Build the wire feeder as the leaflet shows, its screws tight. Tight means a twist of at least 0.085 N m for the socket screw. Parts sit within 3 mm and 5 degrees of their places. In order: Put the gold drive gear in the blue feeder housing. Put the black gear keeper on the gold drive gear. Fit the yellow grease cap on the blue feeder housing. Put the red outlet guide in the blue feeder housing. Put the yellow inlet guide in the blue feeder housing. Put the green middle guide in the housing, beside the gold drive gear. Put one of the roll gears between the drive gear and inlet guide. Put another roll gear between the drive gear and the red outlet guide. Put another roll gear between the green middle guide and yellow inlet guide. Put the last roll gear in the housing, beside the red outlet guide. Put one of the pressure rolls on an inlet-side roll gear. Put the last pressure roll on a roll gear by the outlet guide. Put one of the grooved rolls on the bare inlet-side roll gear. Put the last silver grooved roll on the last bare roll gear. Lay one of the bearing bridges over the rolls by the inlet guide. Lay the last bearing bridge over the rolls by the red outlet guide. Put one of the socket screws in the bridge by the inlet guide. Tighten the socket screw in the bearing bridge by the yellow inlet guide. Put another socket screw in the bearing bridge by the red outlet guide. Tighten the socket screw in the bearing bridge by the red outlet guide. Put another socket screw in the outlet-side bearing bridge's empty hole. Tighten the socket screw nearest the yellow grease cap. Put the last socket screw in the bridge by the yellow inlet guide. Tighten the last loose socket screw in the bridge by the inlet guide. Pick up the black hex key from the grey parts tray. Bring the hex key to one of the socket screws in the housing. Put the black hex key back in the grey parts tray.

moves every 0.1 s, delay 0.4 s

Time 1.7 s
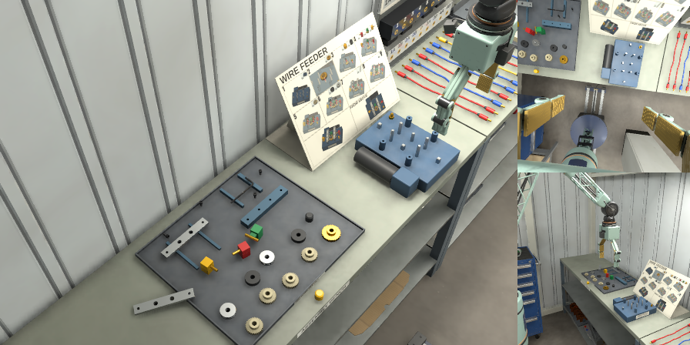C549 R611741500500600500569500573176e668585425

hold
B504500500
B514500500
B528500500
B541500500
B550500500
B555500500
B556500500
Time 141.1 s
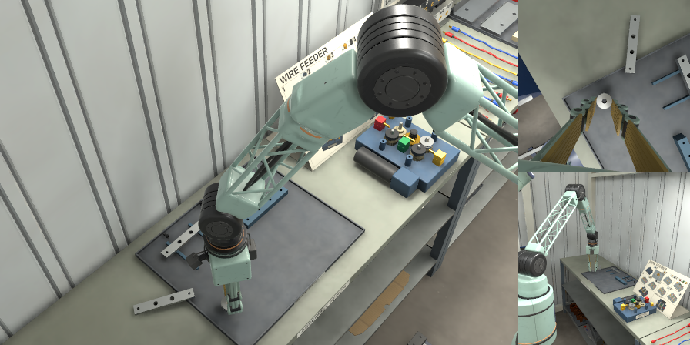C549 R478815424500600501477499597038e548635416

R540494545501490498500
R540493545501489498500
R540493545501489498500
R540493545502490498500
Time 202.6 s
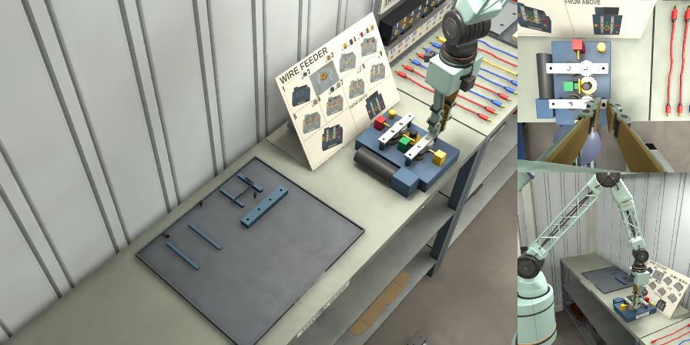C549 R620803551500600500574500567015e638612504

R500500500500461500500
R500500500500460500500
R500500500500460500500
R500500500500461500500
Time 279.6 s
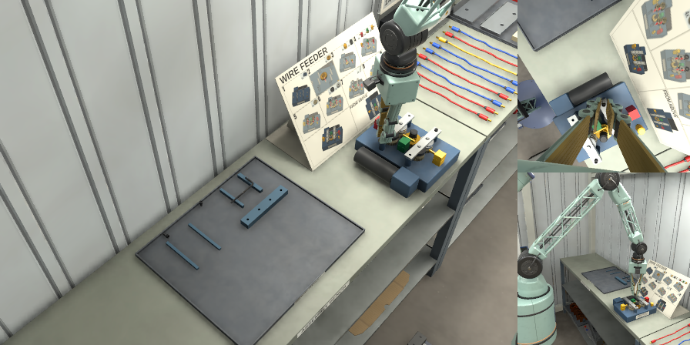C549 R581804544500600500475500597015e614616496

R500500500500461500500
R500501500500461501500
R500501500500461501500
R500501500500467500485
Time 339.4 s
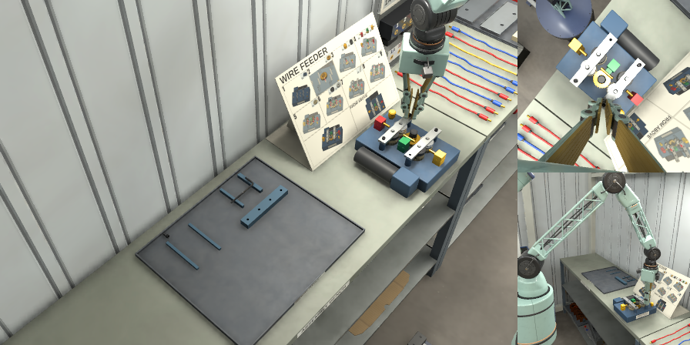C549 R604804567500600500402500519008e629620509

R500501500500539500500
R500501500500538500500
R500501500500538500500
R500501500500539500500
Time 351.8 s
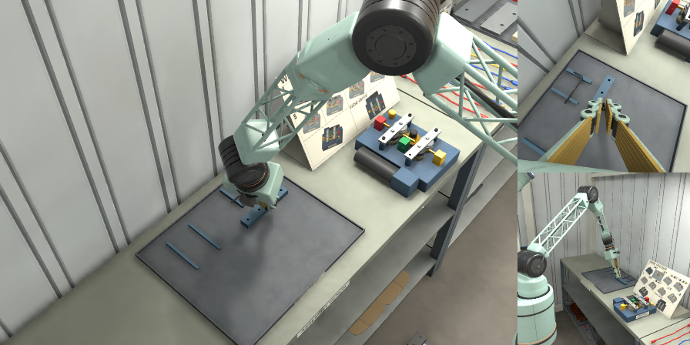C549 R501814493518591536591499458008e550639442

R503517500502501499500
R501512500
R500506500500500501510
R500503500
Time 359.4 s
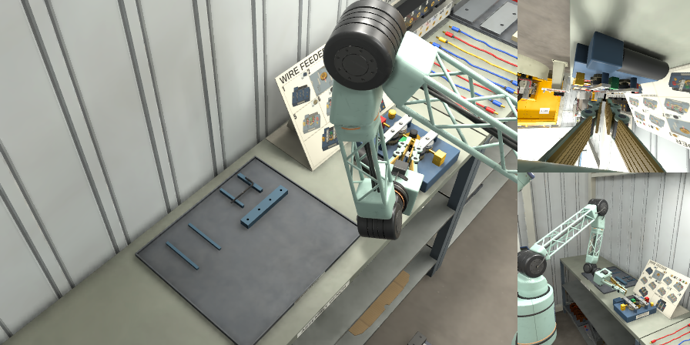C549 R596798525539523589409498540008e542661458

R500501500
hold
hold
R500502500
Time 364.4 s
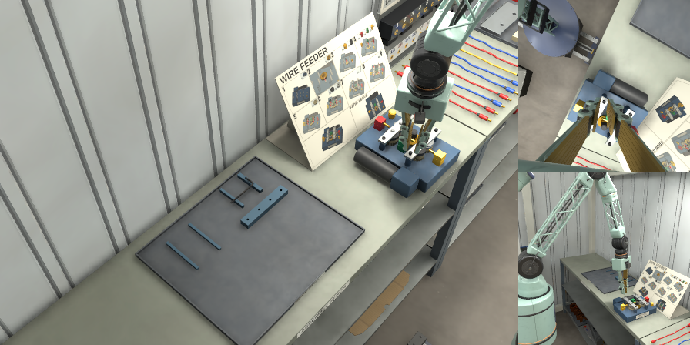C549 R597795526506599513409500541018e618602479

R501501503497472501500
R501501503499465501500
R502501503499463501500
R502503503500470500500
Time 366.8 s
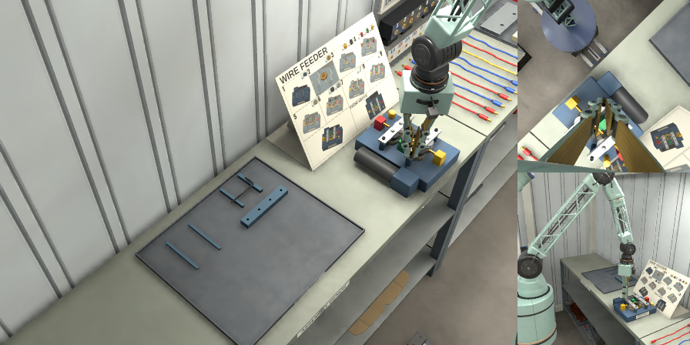C549 R597803528500600500401500516008e621608491

R500500500500539500500
R500500500500539500500
R500501500500539501500
R500501500500539500500
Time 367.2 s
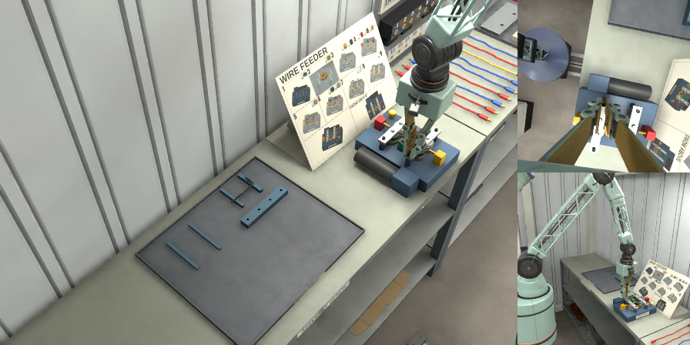C549 R597803528500600500429500570008e621608491

R500501500500540499500
R500501500500540500500
R500501500500539501500
R500501500500539501500
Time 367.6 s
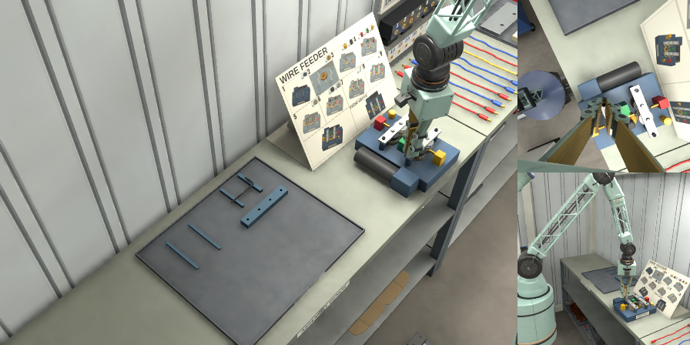C549 R597803528499600500481500598008e621608491

R500501501500540500500
R500501501499540500500
R500501500500539500500
R500501500500539500500
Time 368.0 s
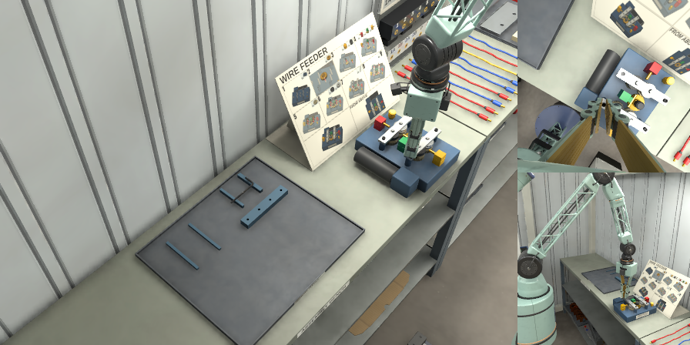C549 R597803528500600500534500594008e621608491

R500501500500539500500
R500501501499540500500
R500501500500540500500
R500501500501539500500
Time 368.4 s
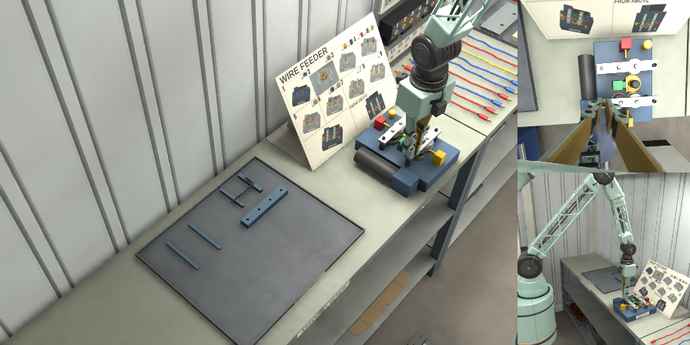C549 R597803528500600500586500551008e621609491

R500501500500539500500
R500501501500539500500
R500501500500540500500
R500501500500540500500
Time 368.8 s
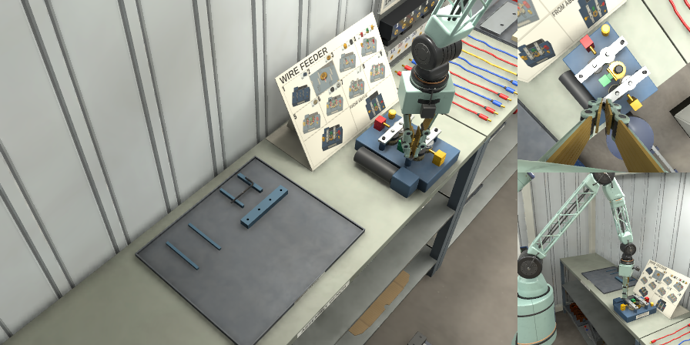C549 R597803528500600500600500491008e621609491

R500501500500539501500
R500501500500539500500
R500501500500540499500
R500501500500540500500
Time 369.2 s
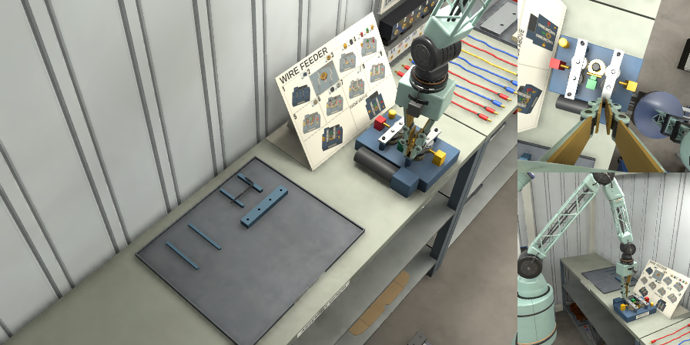C549 R597803528501600501576500435008e621609491

R500501500500540502500
R500501500500540500500
R500501500500540499500
R500501500500540500500
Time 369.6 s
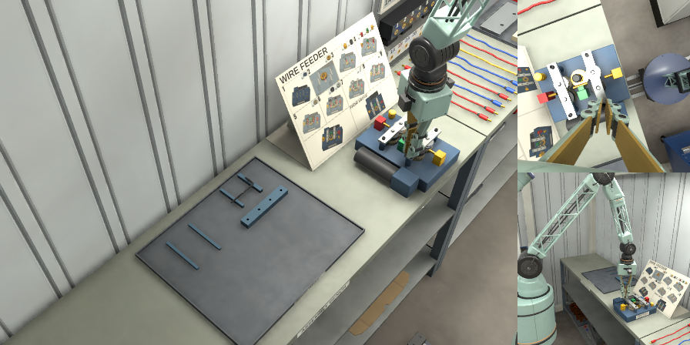C549 R597803528501600500526500403008e620609491

R500501500500540502500
R500501500500534500510
R500501500500519499506
hold
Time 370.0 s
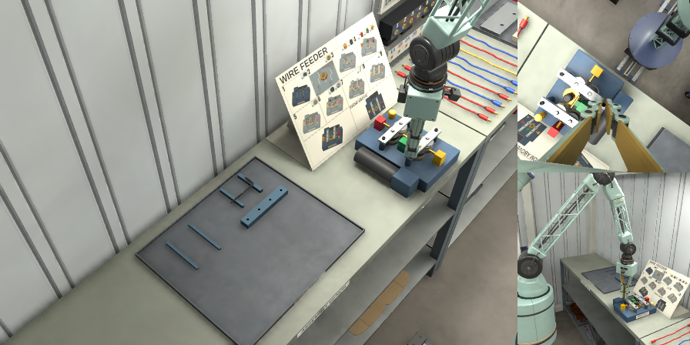C549 R597803528501600500465501406008e620609491

hold
R500500500
hold
hold
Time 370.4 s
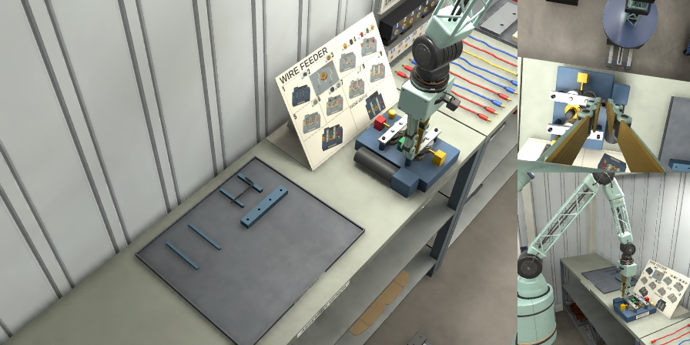C549 R597803528500600500431500427019e621608491

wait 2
R500500500500483500500
R500500500500466500500
R500500500500461500500
R500500500500461500500
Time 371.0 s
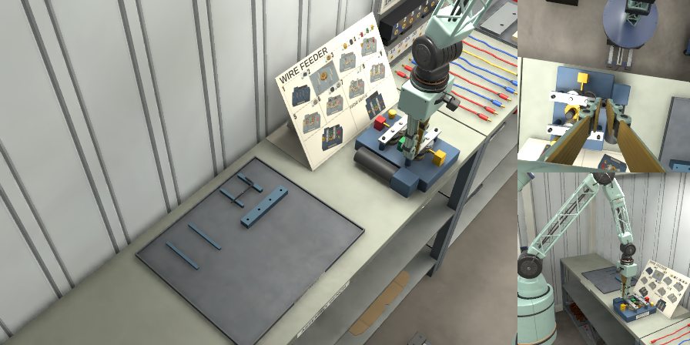C549 R598803528500600500432500427015e621609491

R500500500500460500500
R500500500500460500500
R500500500500461500500
R500500500500461500500
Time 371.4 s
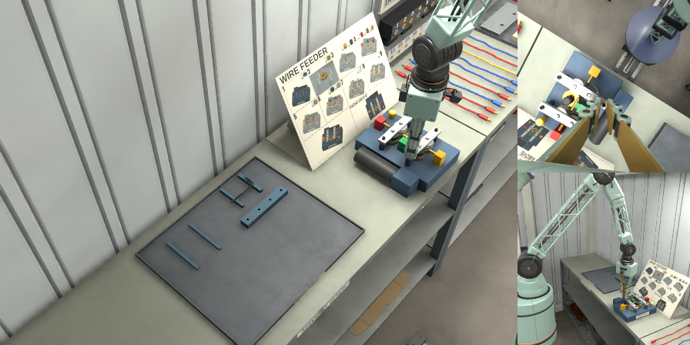C549 R598803528500600500473500404015e621609491

R500500500500460500500
R500500500500460500500
R500500500500461500500
R500500500500461500500
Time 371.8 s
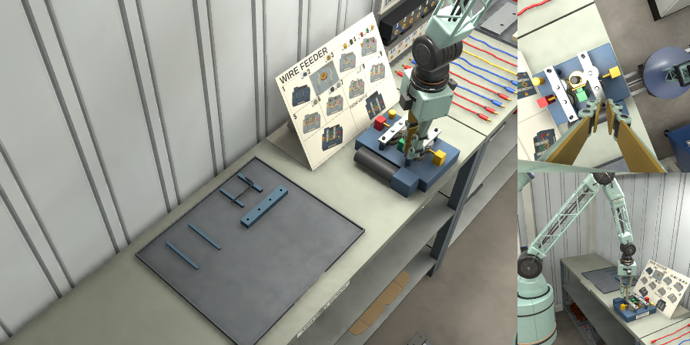C549 R598803528500600500534500406015e621609491

R500500500500461500500
R500500500500460500500
R500500500500460500500
R500500500500461500500
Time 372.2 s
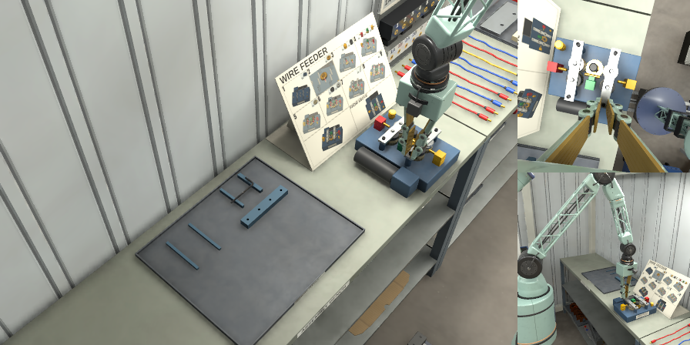C549 R598803528500600500582500443015e621609491

R500500500500461500500
R500500500500461500500
R500500500501461500500
R500500500501461500500
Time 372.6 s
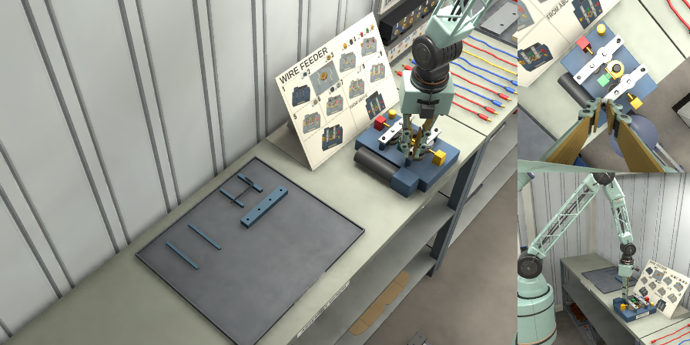C549 R598803528500600500600500501015e621609491

R500500500500461500500
R500500500500460500500
R500500500500460500500
R500500500500461500500
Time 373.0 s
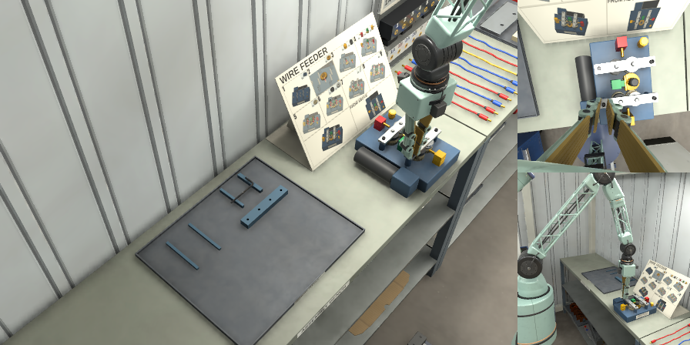C549 R598803528500600500582500558015e621609491

R500501501500461499500
R500500500500460500500
R499500500500461500500
R500500500500461500500
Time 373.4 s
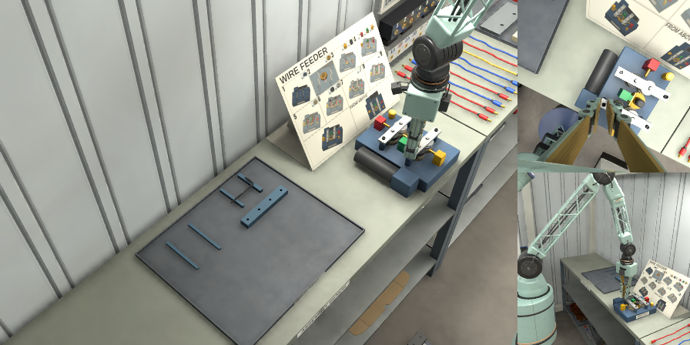C549 R597803528500600500534500594015e621609491

R500500500500461500500
R501500500500461500500
R500500500500461500500
R499500500500460500500
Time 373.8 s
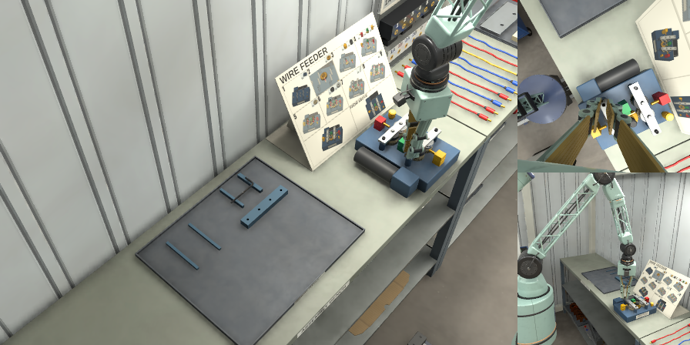C549 R597803529500600500473500596015e621609491

R500500500500460500500
R500500500500461500500
R500500500500461500500
R500500500500461500500
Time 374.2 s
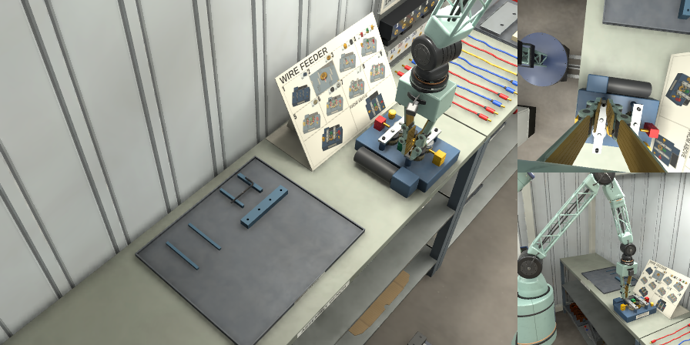C549 R597803529500600500423500564015e621609491

R500500500500461500500
R500500500500466500485
R500500500500481500500
R500500500500494500500
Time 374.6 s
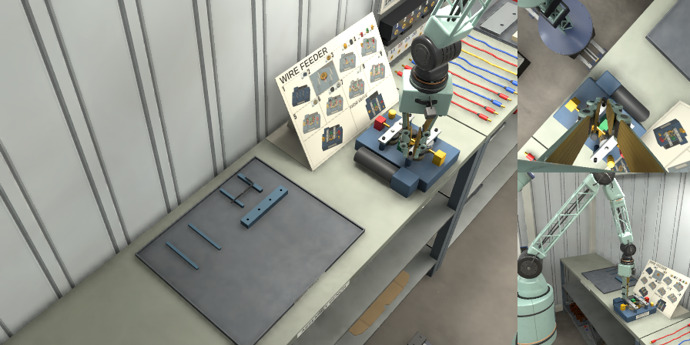C549 R597803528500600500400500507015e621609491

hold
hold
hold
hold
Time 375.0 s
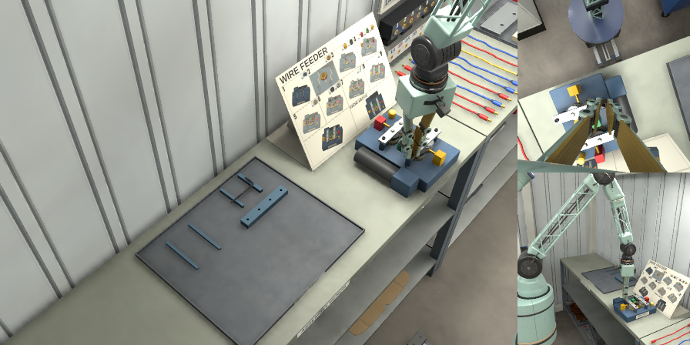C549 R597803528500600500405500468010e621609491

hold
R500500500500517500500
R500500500500534501500
R500500500500540501500
R500500500500540500500
R500500500500539499500
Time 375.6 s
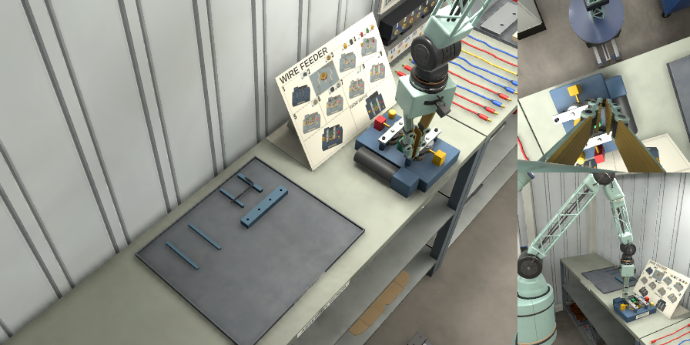C549 R597803528500600500405500468008e621609491

R500500500500539500500
R500500500500540501500
R500500500500539500500
R500500500500539499500
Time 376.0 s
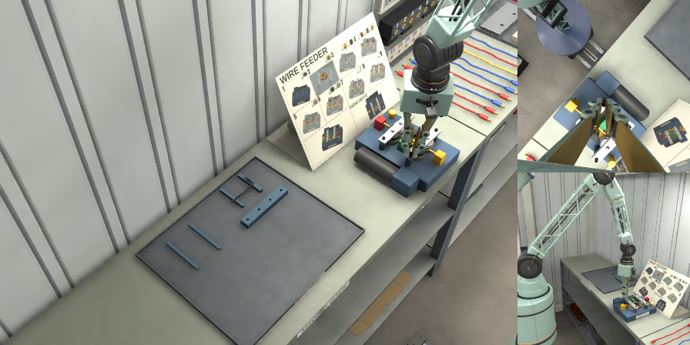C549 R597803528500600500403500524008e621609491

R500500500500539500500
R500501500499539502500
R500501500500540501500
R500501500500540498500
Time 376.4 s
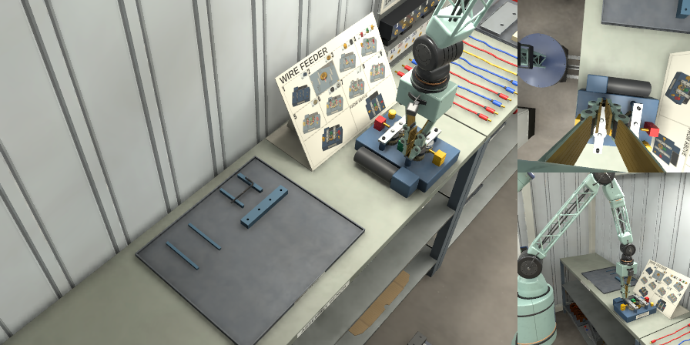C549 R597803528500600500434500575008e621609491

R500501500500539498500
R500501500500539502500
R500501500500540502500
R500501501500540499500
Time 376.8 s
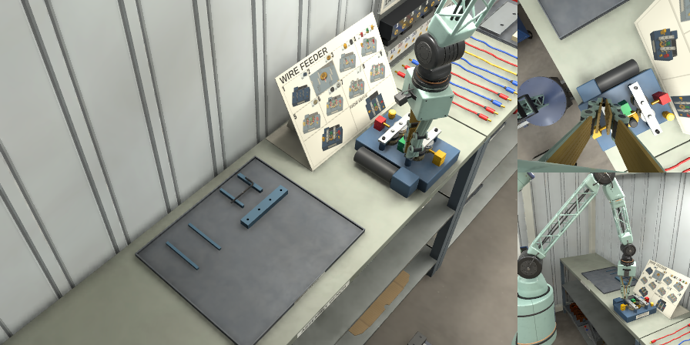C549 R598803528498600500490500599008e622609492

R500501500500539498500
R500501500500539501500
R500501500500539502500
R500501501499539500500
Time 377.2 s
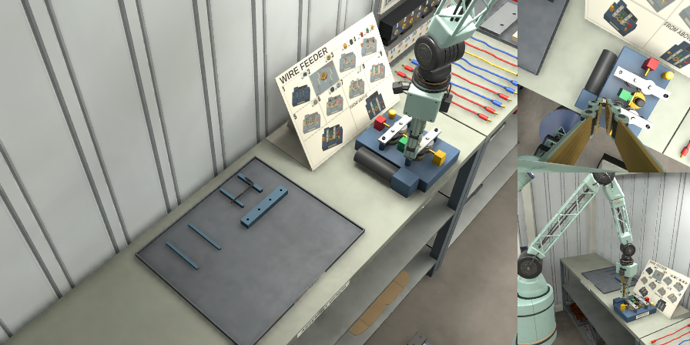C549 R598803528498600500549501587007e622609492

R500501500500540498500
R500501500500539499500
R500501500500539501500
R500501500500540501500
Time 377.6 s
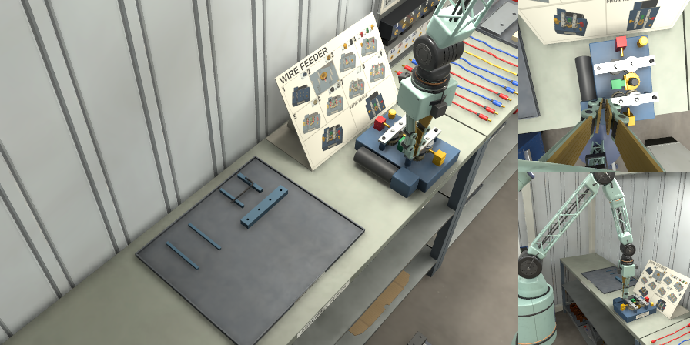C549 R598803528499600500586501550007e622609492

R500501500501539500500
R500501500500539499500
R500501500500539500500
R500501500499540501500
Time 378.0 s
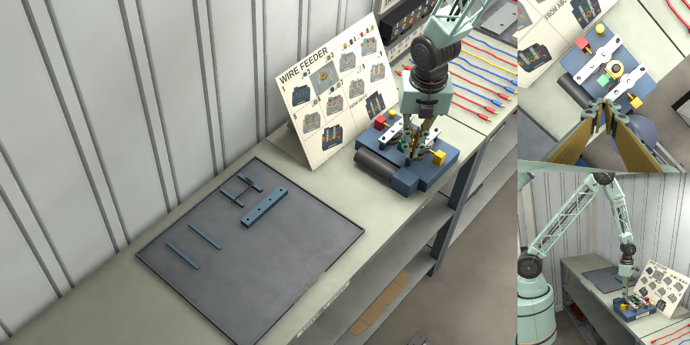C549 R597803528500600499599500484007e621609492

R500501500500540500500
R500501500500539500500
R500501500500539500500
R500501500500539500500
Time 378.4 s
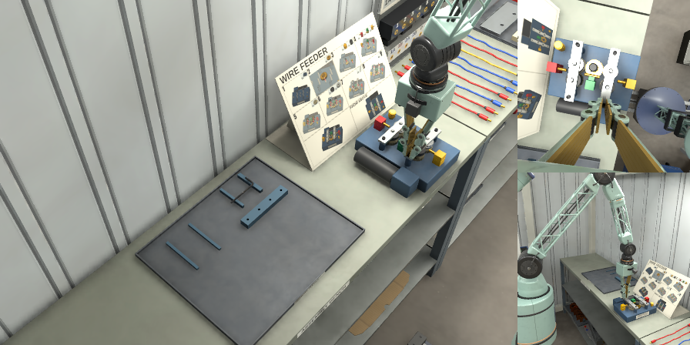C549 R597803528500600500571500430007e621609491

R500501500500540500500
R500501500500539500500
R500501500500539501500
R500501500500540499500
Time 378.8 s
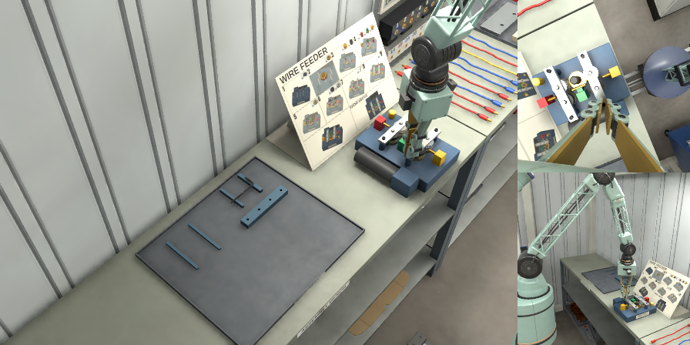C549 R597803528500600500518500402007e621609491

R500501500500534499510
R500502500500519501507
hold
hold
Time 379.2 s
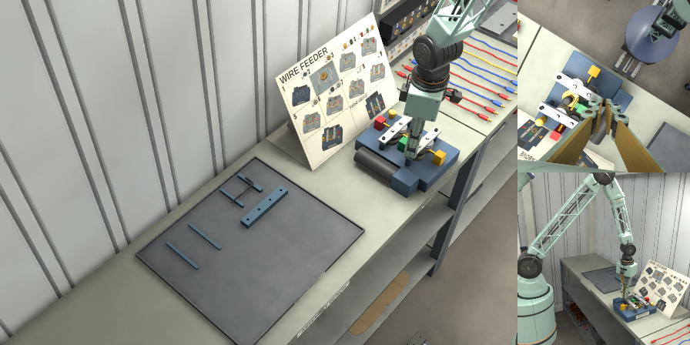C549 R597803528499600500458499409007e621609492

hold
R500501500
hold
hold
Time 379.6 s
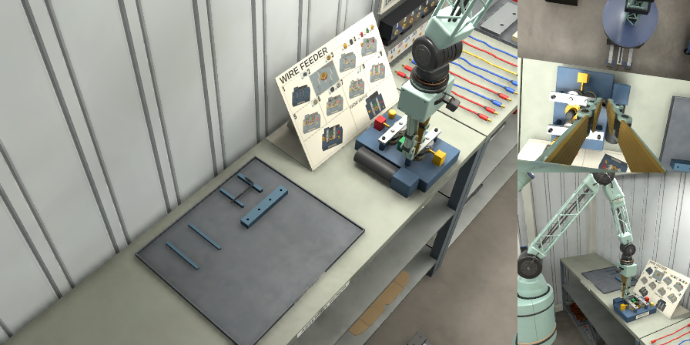C549 R597803528500600501431500428014e621609491

hold
hold
R500501499499483500500
R500501499500466499500
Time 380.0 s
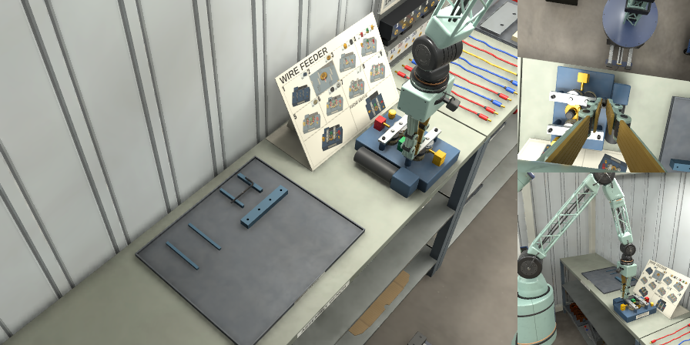C549 R598803529500600500431500427014e621609491

R500500500500460500500
R499500500500460500500
R500500501500460500500
R499500500500460500500
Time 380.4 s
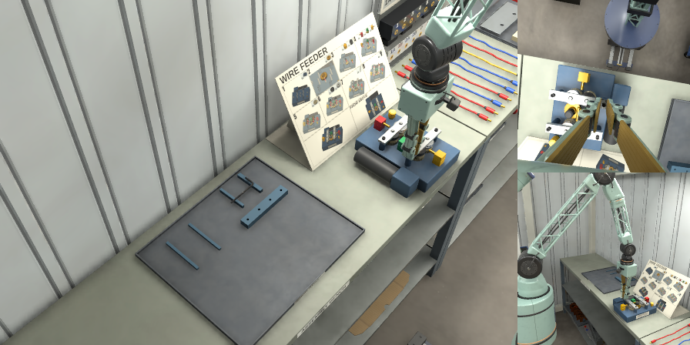C549 R597803528500600500439500421015e621609492

R500500500500461500500
R500500500500461500500
R500500500500461500500
R500500500500461500500
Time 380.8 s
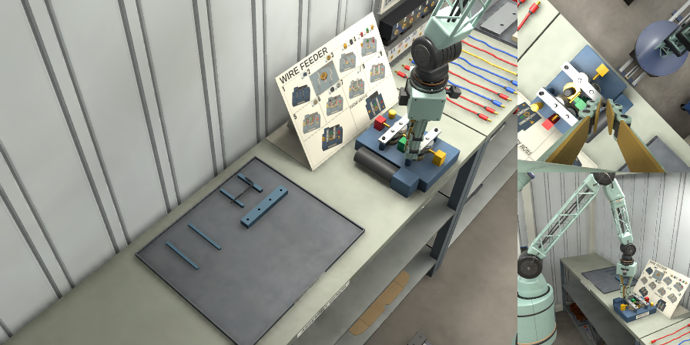C549 R597803528500600500497500400015e621609492

R500500500500461500500
R501499500500460500500
R500499500500460500500
R500500500500461500500
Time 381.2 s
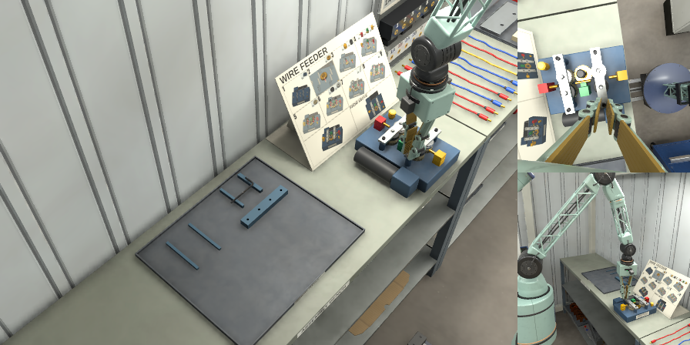C549 R597803528500600500548500412015e621609492

R500501500500461500500
R500500500500461500500
R500500500500461500500
R500500500500460500500
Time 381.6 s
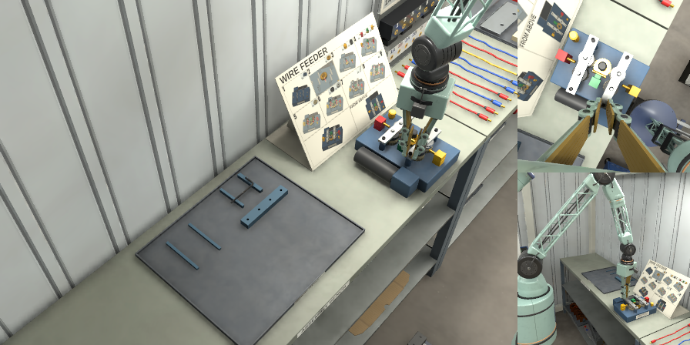C549 R597803528500600500593500463015e621609491

R500500500500460500500
R500499500500461500500
R500500500500461500500
R500500500500461500500
